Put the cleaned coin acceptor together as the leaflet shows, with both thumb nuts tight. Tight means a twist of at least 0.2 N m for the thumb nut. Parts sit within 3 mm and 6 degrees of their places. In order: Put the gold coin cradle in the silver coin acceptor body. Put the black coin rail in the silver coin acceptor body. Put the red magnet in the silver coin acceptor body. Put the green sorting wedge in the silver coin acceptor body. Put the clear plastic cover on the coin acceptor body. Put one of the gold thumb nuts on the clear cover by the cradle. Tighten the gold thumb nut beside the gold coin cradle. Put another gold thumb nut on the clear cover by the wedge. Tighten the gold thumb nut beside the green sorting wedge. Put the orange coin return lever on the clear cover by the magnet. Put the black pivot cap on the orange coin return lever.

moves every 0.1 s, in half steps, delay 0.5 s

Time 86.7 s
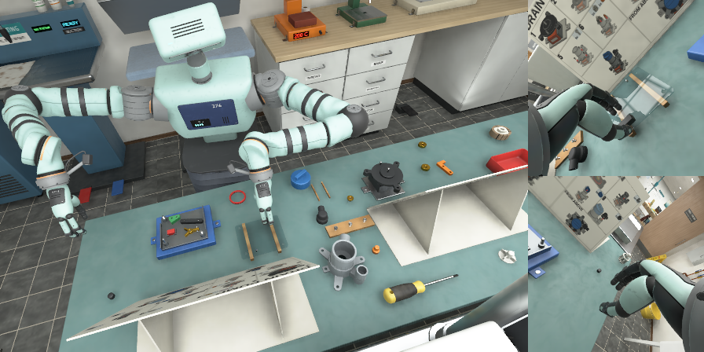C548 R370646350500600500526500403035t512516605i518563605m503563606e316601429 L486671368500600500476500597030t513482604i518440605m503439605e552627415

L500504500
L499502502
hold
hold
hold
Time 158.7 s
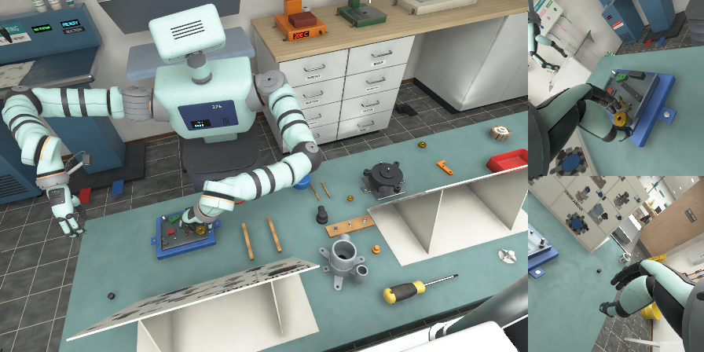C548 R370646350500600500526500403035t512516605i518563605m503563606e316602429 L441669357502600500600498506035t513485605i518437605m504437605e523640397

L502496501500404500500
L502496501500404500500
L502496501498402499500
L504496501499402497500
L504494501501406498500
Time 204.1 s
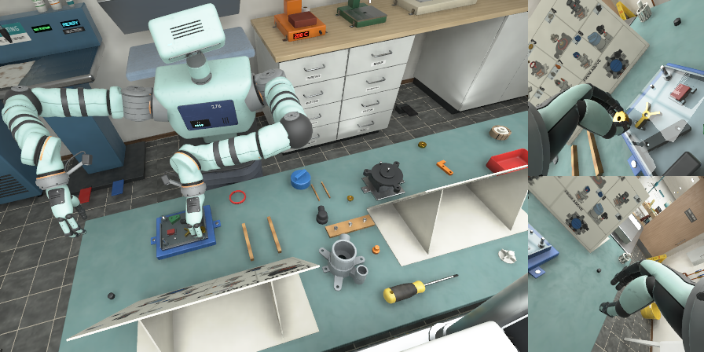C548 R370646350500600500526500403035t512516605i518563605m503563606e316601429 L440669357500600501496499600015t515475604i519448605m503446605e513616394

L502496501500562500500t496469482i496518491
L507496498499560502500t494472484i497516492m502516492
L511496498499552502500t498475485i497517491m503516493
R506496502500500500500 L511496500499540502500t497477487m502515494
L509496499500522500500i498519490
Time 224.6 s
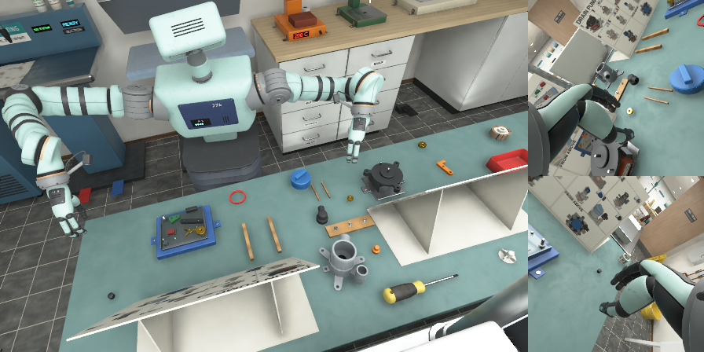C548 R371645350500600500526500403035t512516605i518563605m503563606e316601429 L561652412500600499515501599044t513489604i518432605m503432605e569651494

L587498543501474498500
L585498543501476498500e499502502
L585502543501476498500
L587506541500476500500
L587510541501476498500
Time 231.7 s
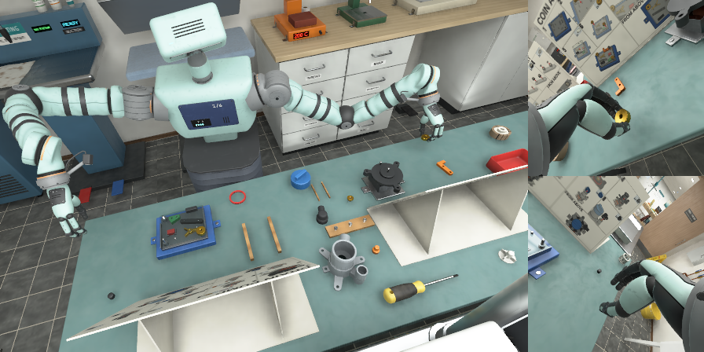C548 R371645350500600500526500403035t512516605i518563605m503563606e316601429 L628666444500600500455500589017t513477604i518445605m503450605e566667479

L421480447
L421482449e503490503
L419484448
L416482449
L414484450e512476496
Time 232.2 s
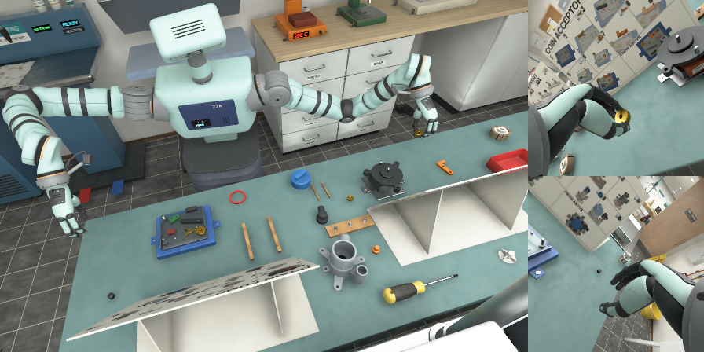C548 R371646350500600500526500403035t512516605i518563605m503563606e316602429 L610655430501600501455500589017t513477604i517445605m503450605e566666483

L413490452
L414494455e512474485
L415496457
L413496457e516464474
L413496457
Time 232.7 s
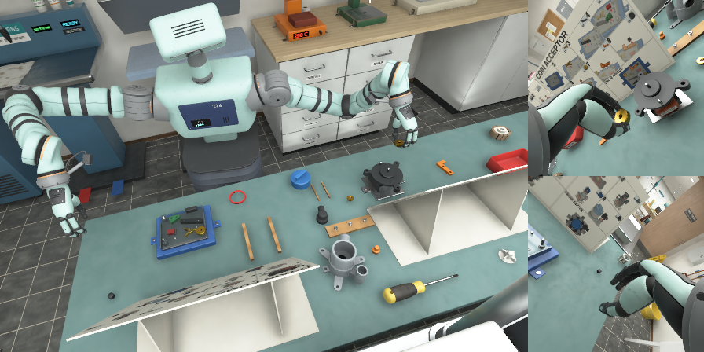C548 R371646350500600500526500403035t512516605i518563605m503563606e316601429 L586651414501600501455499589016t513477604i517445605m503450605e568661484

L411494458e515446463
L410492462
L408494466
L406496467e505414451
Re501500496 L409498470
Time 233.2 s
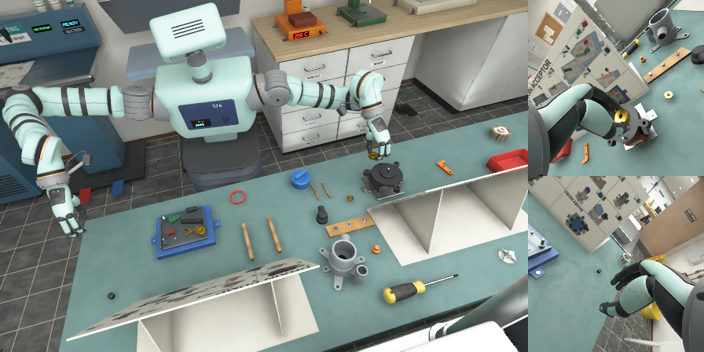C548 R371646350500600500526500403035t512516605i518563605m503563606e316602429 L565651402501600501455499589016t513477604i517445605m503450605e572650479

L427498479e490402463
L444498484e487418472
L453494488497500503500e491464461
L447496488
L426498480499500504500
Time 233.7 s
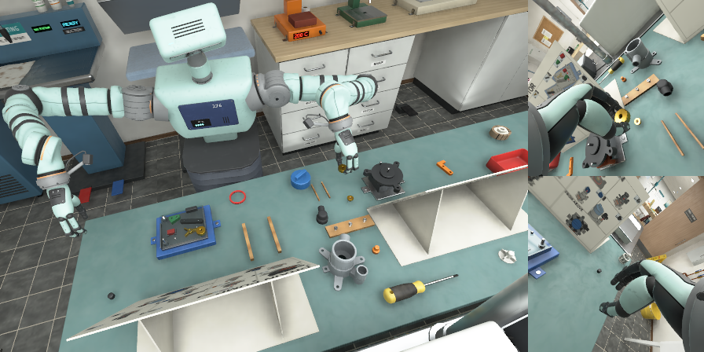C548 R371645350500600500526500403035t512516605i518563605m503563606e316600429 L540651391501600501455500589016t513477604i517445605m503450605e574627467

L407498474499502502500
L399496473e453524369
L401496480
L405494486
L407492488
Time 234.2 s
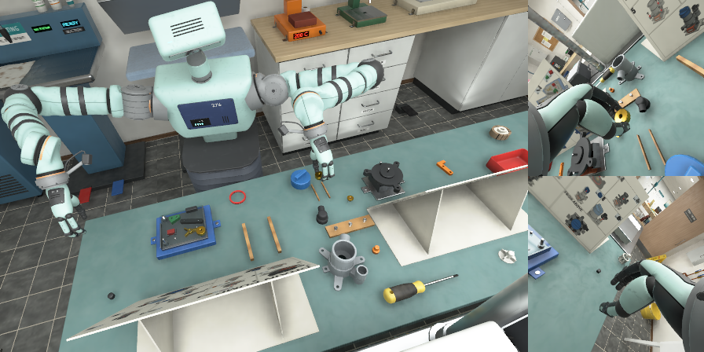C548 R370645350500600500526500403035t512516605i518563605m503563606e316601429 L524652387500600500454500589016t513476604i517445605m503450605e571621450

L406496490e424480416
L404498489t501485495
L405498488499500502500e416450438
Re501496496 L404500489e411436452
L405500494e407438463
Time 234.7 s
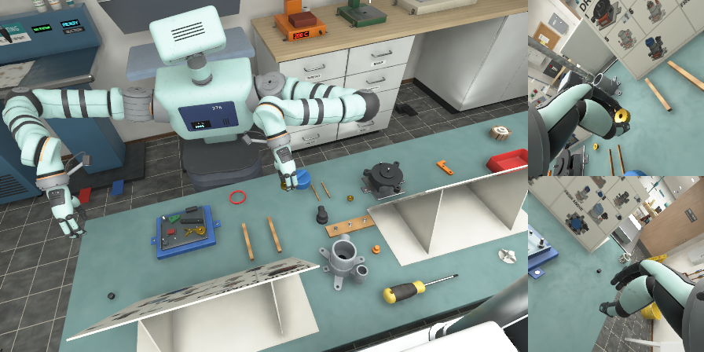C548 R370646350500600500526500403035t512516605i518563605m503563606e316602429 L495652380500600501455500589016t513476604i517445605m503450605e556619420

L405496498e405448469
Re502500494 L403502498
L401498491e398472477
L403496491499500504500
L405502494
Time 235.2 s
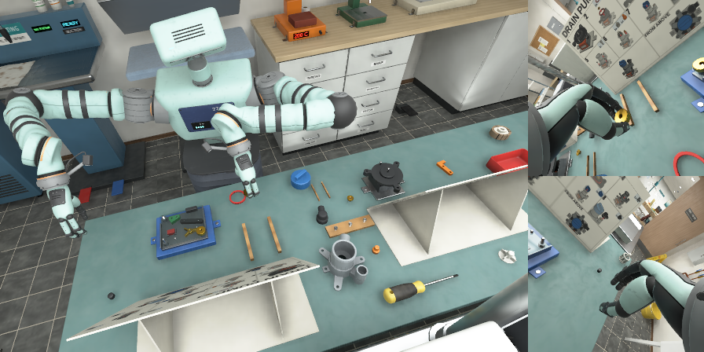C548 R370645349500600500526500403035t512516605i518563605m503563606e316602429 L471652376501600500454500589016t513476604i517445605m503450605e531604404

L405498492499500502500e407512488
L405500492
L405498494
L406500495499500504500e409524504
Re501498496 L408506495e411522513
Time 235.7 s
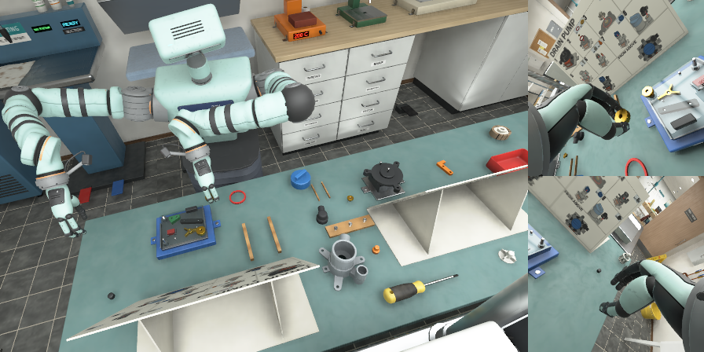C548 R370646350500600500526500403035t512516605i518563605m503563606e316602429 L444653374501600500454500589016t513476604i517445605m503450605e503597398

L424520494
L458536500
L489550502
L500540500
L502526501
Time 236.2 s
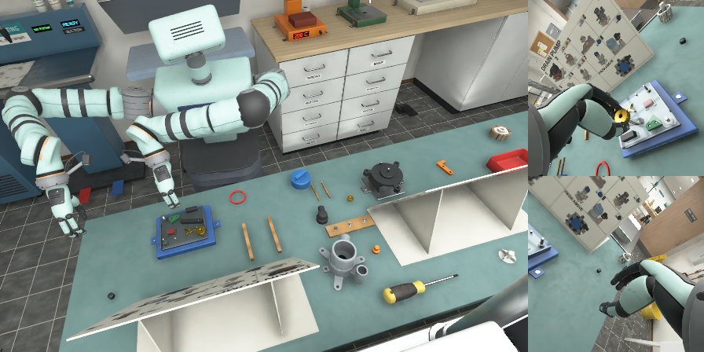C548 R370646350500600500526500403035t512516605i518563605m503563606e316602429 L417655371501600500453500588016t513476604i517445605m503450605e477600399

Lt500490498i500509497m501502500
Lt500491498
L501496503
Lt502489497i500508498m500502499
hold
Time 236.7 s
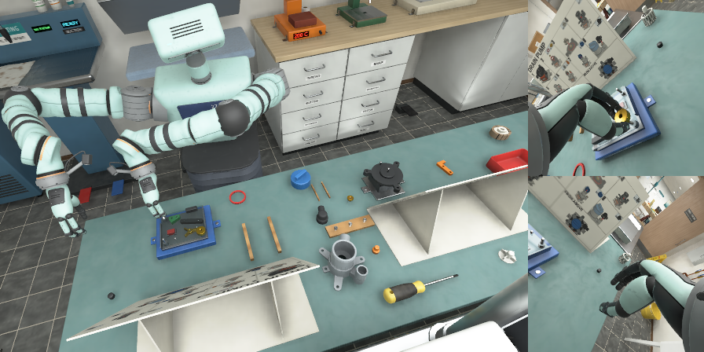C548 R370646349500600500526500403035t512516605i518563605m503563606e316601429 L409665370500600500453500588016t513476604i517445605m503450605e471607399

hold
L506496502
hold
hold
hold
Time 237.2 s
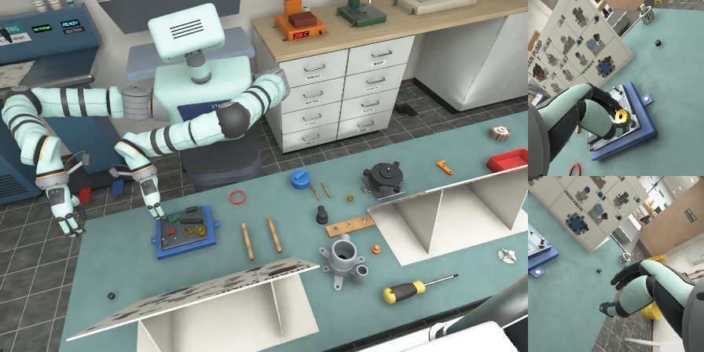C548 R370646350500600500526500403035t512516605i518563605m503563606e316601429 L408666370500600500453500588017t512477604i518446605m504450605e471607399

L502498505501500498500
L504498506499500496500
L504498506499500496500
L504498508t503490497
L504498506
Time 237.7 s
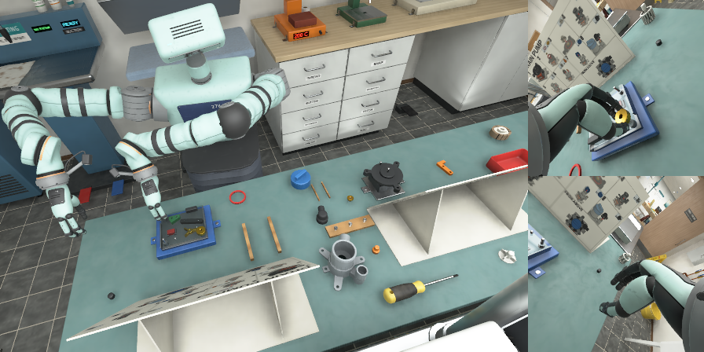C548 R370646350500600500526500403035t512516605i518563605m503563606e316601429 L409666370500600500453500588017t512477604i518446605m504450605e471607399

hold
L503498503
L503500503
hold
L501500503
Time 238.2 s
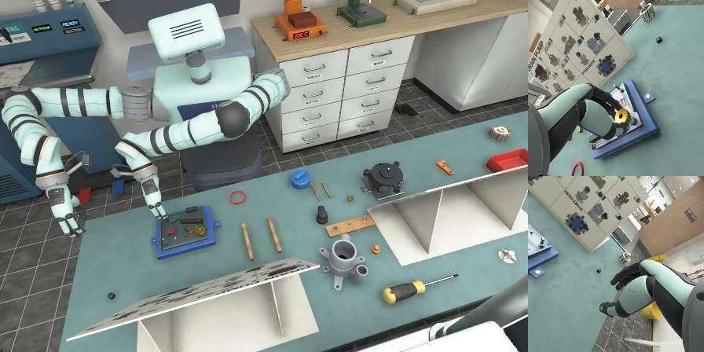C548 R370646350500600500526500403035t512516605i518563605m503563606e316601429 L410666371502600500453501588017t513477604i518446605m504450605e471607399

L501500503
L501500503
hold
hold
L503498503
